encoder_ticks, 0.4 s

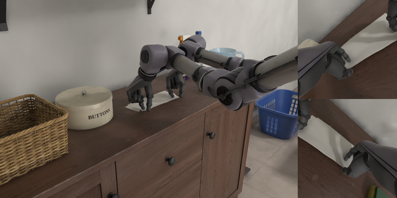R joints 46 -19 54 -18 -76 11, 672 -94 22, -19 0 -98, 98 1 -19, 12, tips 15 28 125, 22 67 126, 5 44 74, -11 40 66, -27 38 59. L joints 46 -19 53 -18 -75 12, 674 92 21, -20 0 -98, -98 -1 20, 11, tips 15 -28 124, 22 -65 125, 5 -43 74, -11 -40 66, -27 -38 59. Torso joints 382. Base. Camera -19 726 449, 67 -63 -39, -69 -72 -2
2568,1837,2664,1846,1188,2168,12,15,28,125,22,67,126,5,44,74,-11,40,66,-27,38,59,2574,1835,2649,1841,1193,2184,11,15,-28,124,22,-65,125,5,-43,74,-11,-40,66,-27,-38,59,382,0,0,2048

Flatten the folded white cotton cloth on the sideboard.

2598,1841,2633,1874,1090,2170,11,16,27,124,22,65,126,5,44,74,-12,40,66,-27,38,60,2604,1840,2620,1867,1098,2185,12,15,-28,124,21,-65,126,5,-44,74,-12,-40,66,-27,-38,59,382,0,0,2048
